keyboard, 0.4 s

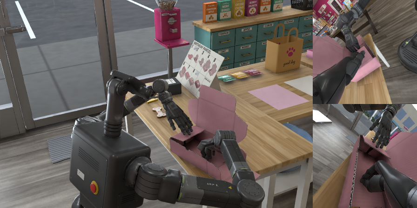R 176 962 1329, -4 99 11, -38 -12 92, 0, tips 12 49 121, 21 47 124, 4 51 124, -12 51 121, -28 53 109. L 34 894 1499, -2 100 2, -63 -3 77, 30, tips 55 -104 74, 27 -143 97, 4 -153 102, -18 -145 98, -40 -123 85. Base. Camera 1738, -2 45 89, 100 5 0

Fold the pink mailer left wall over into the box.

L> a19 r1 w24 k11 l9 x1 middle 0 0 -1
